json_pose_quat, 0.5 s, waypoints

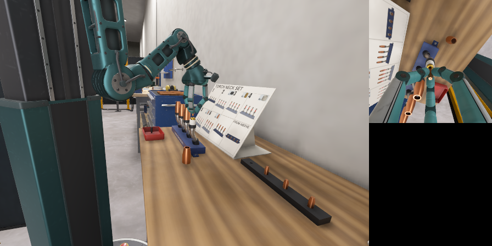R 238 260 173, 0 0 -100, -85 -52 0, 7, tips 0 -11 152, 10 6 152, -11 6 152. Base. Camera 415 -341 283, -32 91 -26, 94 34 4
{"arm": {"position": [0.238, 0.260, 0.173], "rotation": [0.001, 0.873, -0.488, 0.001], "gripper": 0.007, "thumb": [0.000, -0.011, 0.152], "index": [0.010, 0.006, 0.152], "middle": [-0.011, 0.006, 0.152]}, "base": [0.000, 0.000, 0.000]}

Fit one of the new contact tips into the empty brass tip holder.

{"arm": {"position": [0.237, 0.260, 0.162], "gripper": 0.000, "thumb": [0.000, -0.002, 0.148], "index": [-0.001, -0.001, 0.145], "middle": [-0.001, -0.001, 0.146]}}
